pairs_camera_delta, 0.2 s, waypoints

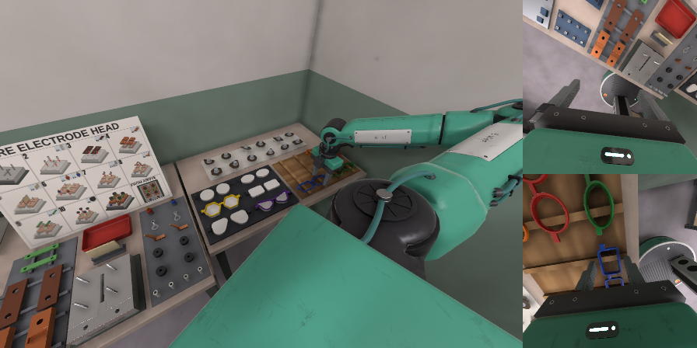R 234 13 759, 1 70 71, 50 62 -61, 52. L -485 197 210, 0 70 71, 65 -54 53, 110. Base. Head -49 45. Camera 579, 0 -70 -71

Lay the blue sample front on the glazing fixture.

R: position x=+0 y=+5 z=+4 | L: position x=+0 y=+0 z=+0 rotation rx=+0.1 ry=+0.0 rz=+0.0 | base forward=+0 left=+0 turn_left=+0.0
